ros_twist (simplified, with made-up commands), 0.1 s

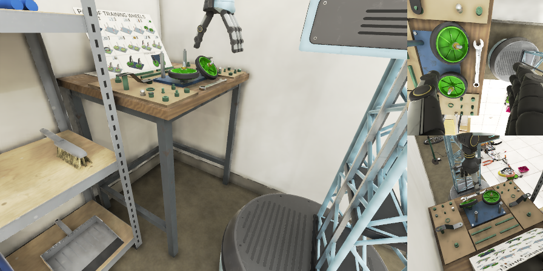R 509 -190 954, 0 0 -100, -100 4 0, 152, tips 0 -92 176, 30 91 178, 0 91 178, -30 91 178. Base. Camera 146 586 1012, 40 -78 -49, -88 -48 3

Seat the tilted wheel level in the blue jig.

twist: {linear: {x: 0.032, y: -0.031, z: 0.001}, angular: {x: -0.26, y: 0.29, z: 0.56}}
gripper: {position: 0.152}
thumb: {thumb_x: 0.000, thumb_y: 0.000, thumb_z: 0.000}
index: {index_x: 0.000, index_y: 0.000, index_z: 0.000}
middle: {middle_x: 0.000, middle_y: -0.013, middle_z: 0.002}
ring: {ring_x: 0.000, ring_y: -0.013, ring_z: -0.001}
cmd_vel: {linear: {x: 0.000, y: 0.000}, angular: {z: 0.00}}
